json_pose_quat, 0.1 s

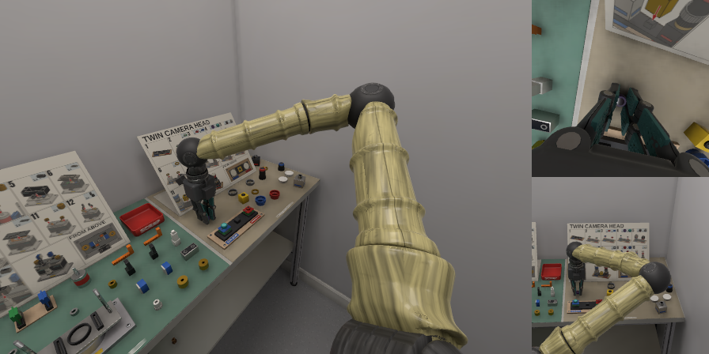R 650 -258 25, -1 -1 -100, 19 -98 0, 15. Base. Head -41 31. Camera 118 -61 492, 64 -57 -51, -66 -75 0
{"arm": {"position": [0.650, -0.258, 0.025], "rotation": [0.002, 0.996, 0.094, -0.003], "gripper": 0.015}, "base": [0.000, 0.000, 0.000], "head": [-0.723, 0.536]}

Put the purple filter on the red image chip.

{"arm": {"position": [0.642, -0.269, 0.051], "rotation": [0.003, 0.996, 0.094, -0.002], "gripper": 0.009}, "head": [-0.722, 0.537]}
